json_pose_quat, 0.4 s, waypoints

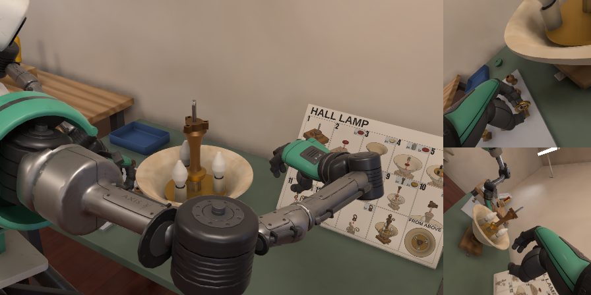R 490 -340 992, 34 47 -81, 0 87 50, 28, tips 15 25 124, 24 68 125, 6 69 125, -10 40 66, -21 39 60. L 412 134 778, 0 0 -100, -98 -19 0, 15, tips 15 -32 125, 23 -62 126, 6 -63 125, -10 -40 66, -21 -39 60. Base. Camera -200 -813 1504, 64 61 -47, 69 -72 1
{"right": {"position": [0.490, -0.340, 0.992], "rotation": [0.169, 0.046, 0.951, 0.256], "gripper": 0.028, "thumb": [0.015, 0.025, 0.124], "index": [0.024, 0.068, 0.125], "middle": [0.006, 0.069, 0.125], "ring": [-0.010, 0.040, 0.066], "little": [-0.021, 0.039, 0.060]}, "left": {"position": [0.412, 0.134, 0.778], "rotation": [0.000, -0.771, 0.637, 0.000], "gripper": 0.015, "thumb": [0.015, -0.032, 0.125], "index": [0.023, -0.062, 0.126], "middle": [0.006, -0.063, 0.125], "ring": [-0.010, -0.040, 0.066], "little": [-0.021, -0.039, 0.060]}, "base": [0.000, 0.000, 0.000]}

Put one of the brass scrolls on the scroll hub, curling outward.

{"right": {"position": [0.490, -0.340, 0.993], "rotation": [0.167, 0.040, 0.952, 0.255], "index": [0.024, 0.067, 0.125]}, "left": {"position": [0.412, 0.133, 0.777], "gripper": 0.000, "thumb": [0.015, -0.040, 0.125], "index": [0.024, -0.051, 0.126], "middle": [0.006, -0.054, 0.126], "little": [-0.021, -0.039, 0.059]}, "base": [0.000, 0.000, 0.001]}
